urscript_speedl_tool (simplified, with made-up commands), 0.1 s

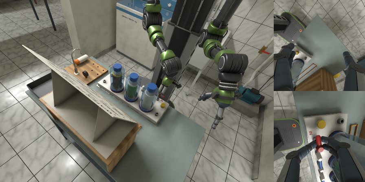R 233 647 538, -16 96 -24, -57 -29 -77, 10, tips 0 -14 145, 12 11 146, -12 14 146. L 393 498 337, 0 100 0, 4 0 -100, 126, tips 0 75 145, 12 -73 147, -12 -73 147. Base. Camera 750, 9 76 65, 99 -12 0

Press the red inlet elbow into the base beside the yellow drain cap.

right: speedl(in_tool([0.002, -0.008, 0.021, 0.00, 0.00, 0.00]), a=5)
right: rq_move(255)
right: set_thumb([0.000, 0.000, 0.000])
right: set_index([0.000, 0.000, 0.000])
right: set_middle([0.000, 0.000, 0.000])
left: speedl(in_tool([0.000, 0.000, 0.000, 0.00, 0.00, 0.00]), a=5)
left: rq_move(0)
left: set_thumb([0.000, 0.000, 0.000])
left: set_index([0.000, 0.000, 0.000])
left: set_middle([0.000, 0.000, 0.000])
set_base([0.000, 0.000, 0.00])
